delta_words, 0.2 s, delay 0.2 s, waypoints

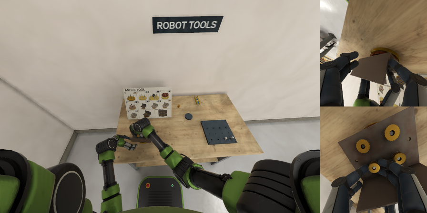R -174 815 348, 0 100 0, 93 0 -36, 20, tips 0 -19 145, 12 19 146, -12 17 146. L -208 800 285, 61 77 17, -58 29 76, 70, tips 0 44 145, 12 -42 146, -12 -42 147. Base. Head 0 52. Camera 887, 0 78 62, 100 0 0

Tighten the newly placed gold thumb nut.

R right 0 ccw 8 open 6t500498500i500501500m500504500 L right 1 tipleft 1t500500500i500500500m500500500 B500500500 E496499
